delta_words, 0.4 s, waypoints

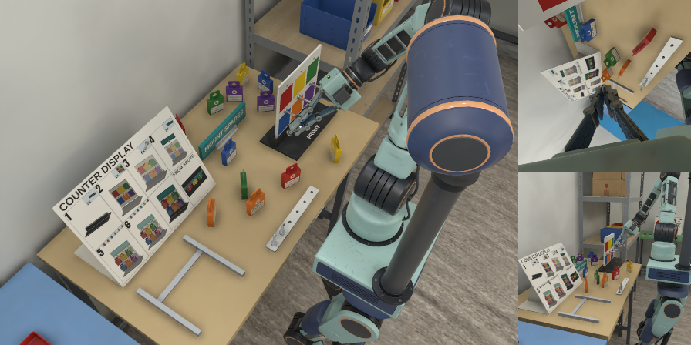R 112 947 906, -72 62 -31, 69 68 -24, 6. Base. Camera 2018, 0 79 62, 100 0 0

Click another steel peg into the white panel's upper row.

R right 2 up 17 away 64 tipnear 1 cw 13 tipleft 23 close 6
